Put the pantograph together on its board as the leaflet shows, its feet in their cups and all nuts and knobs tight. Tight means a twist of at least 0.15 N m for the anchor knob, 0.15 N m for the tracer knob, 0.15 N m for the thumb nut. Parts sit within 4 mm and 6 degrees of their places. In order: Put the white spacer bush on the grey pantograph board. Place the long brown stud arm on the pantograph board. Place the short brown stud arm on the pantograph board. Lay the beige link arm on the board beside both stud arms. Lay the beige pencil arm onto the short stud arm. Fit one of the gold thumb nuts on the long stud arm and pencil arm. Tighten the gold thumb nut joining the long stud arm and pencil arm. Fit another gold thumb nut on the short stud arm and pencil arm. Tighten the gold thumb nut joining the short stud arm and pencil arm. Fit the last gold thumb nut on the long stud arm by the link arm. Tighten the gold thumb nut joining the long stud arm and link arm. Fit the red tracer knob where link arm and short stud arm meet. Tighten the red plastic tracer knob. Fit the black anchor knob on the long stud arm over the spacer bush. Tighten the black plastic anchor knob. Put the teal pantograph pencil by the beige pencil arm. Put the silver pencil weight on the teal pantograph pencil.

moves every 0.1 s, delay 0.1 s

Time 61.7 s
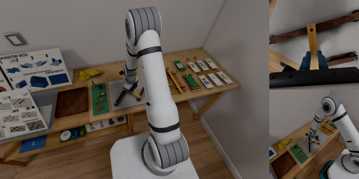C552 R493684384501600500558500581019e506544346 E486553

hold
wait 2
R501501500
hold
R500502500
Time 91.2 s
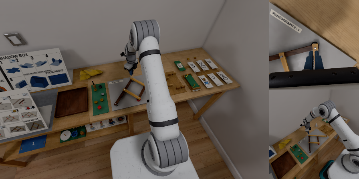C552 R492676424501600500559500581008e508557357 E486553

R474495488500508500500
R469493485500509500500
R466492484500510500500
R466493484500511500500
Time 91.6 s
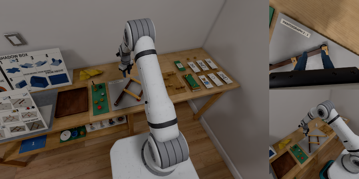C552 R481674419501600500568500574038e503554354 E486553

R466494484500511500500
R466494485500510500500
R466494485500510500500
R466494485500510501500
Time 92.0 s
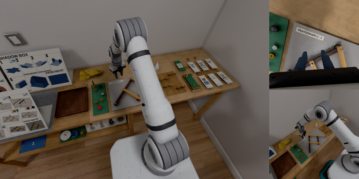C552 R467671412501600500579499562038e495552349 E486553

R465496486500510501500
R465499488500510500500
R464502489499510500500
R463502490500511500500
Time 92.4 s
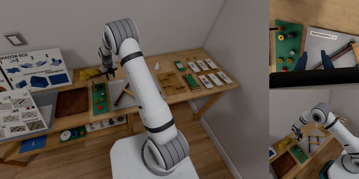C552 R452669407501600500587499549038e488552345 E486553

R464501491500511500500
R464501491500510501500
R464502491500507501500
R464503490
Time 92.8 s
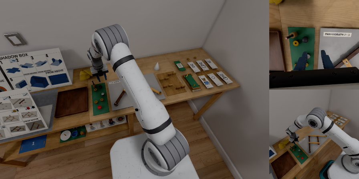C552 R436670403501600500594499535038e479556343 E486553

R466507490500501500500
R469512492
R479522495
R489530497
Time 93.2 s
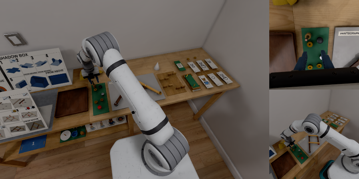C552 R421673399501600499595499532038e471562342 E486553

R496529498
R499523500
R500515500
R501509500
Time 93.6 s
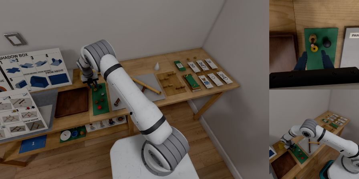C552 R418685398501600499595499532038e467570344 E486553

R500504500
hold
hold
hold
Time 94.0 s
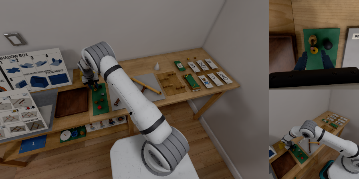C552 R418687398501600500595500532038e467572344 E486553

R501501499
R501503499
R501505500
R500508500
R500511499
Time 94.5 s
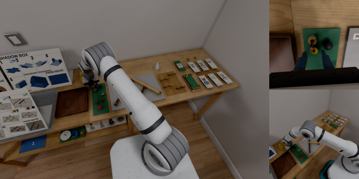C552 R419689398501600500595500532038e467572345 E486553

R500513499
R500512500
R500509500
R500505500
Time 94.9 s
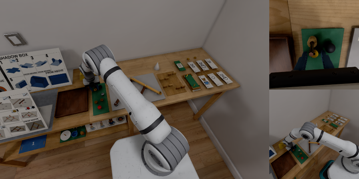C552 R419694398501600499595500532038e466576345 E486553

R500503500
hold
hold
hold
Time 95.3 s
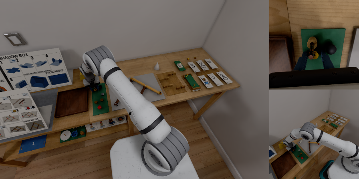C552 R419695398501600500595500532038e466577346 E486553

R500500499500500500494
hold
R500500500500500500494
R501499500500500500494
hold
